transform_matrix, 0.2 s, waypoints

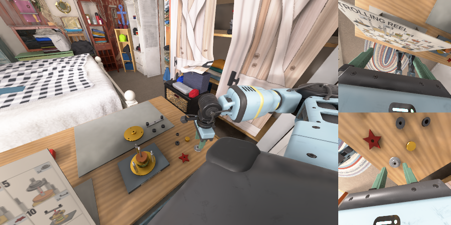R 328 -382 60, 1 0 -100, 81 -59 0, 44. L 436 283 338, 0 0 -100, 0 -100 0, 110. Base. Head -42 39. Camera 177 -57 504, 58 -52 -63, -66 -75 0
right matrix: 0.585 0.811 0.007 0.328 0.811 -0.585 0.002 -0.382 0.006 0.005 -1.000 0.060; gripper: 0.044
left matrix: 1.000 0.002 0.001 0.436 0.002 -1.000 -0.003 0.283 0.001 0.003 -1.000 0.338; gripper: 0.110
base: 0.000 0.000 0.000
head: -0.726 0.682

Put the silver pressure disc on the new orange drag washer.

right matrix: 0.586 0.810 0.011 0.327 0.810 -0.586 0.001 -0.385 0.007 0.008 -1.000 0.048
left matrix: 1.000 0.002 0.001 0.436 0.002 -1.000 -0.002 0.283 0.001 0.002 -1.000 0.338
